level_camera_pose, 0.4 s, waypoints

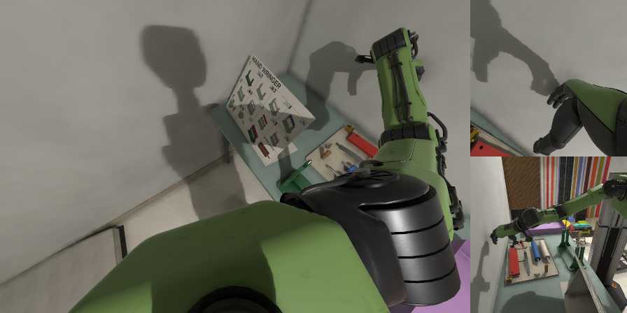R 591 412 476, 41 86 -29, 82 -21 54, 74, tips 15 2 124, 21 91 125, 4 91 125, -13 92 122. Base. Camera 690, 0 90 44, 100 0 0
R648603369541586471582479554074t500500500i500500500m500500500r500500500 B500500500

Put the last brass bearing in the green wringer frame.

R648628369541586471582479554074t501500500
